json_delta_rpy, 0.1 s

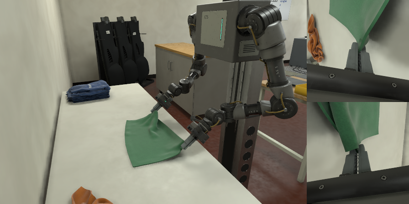R 378 -260 860, 77 0 -64, 64 0 77, 4. L 374 196 859, 77 1 -64, -64 -1 -77, 3. Base. Camera 797 997 1446, -30 -88 -36, -94 33 -2

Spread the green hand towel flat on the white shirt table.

{"right": {"position": {"x": -5.0, "y": -0.1, "z": -3.6}, "rotation": {"roll": -0.2, "pitch": 0.4, "yaw": 0.0}, "grip": 0.00}, "left": {"position": {"x": -4.8, "y": 0.0, "z": -3.7}, "rotation": {"roll": -0.1, "pitch": 0.2, "yaw": 0.0}}}
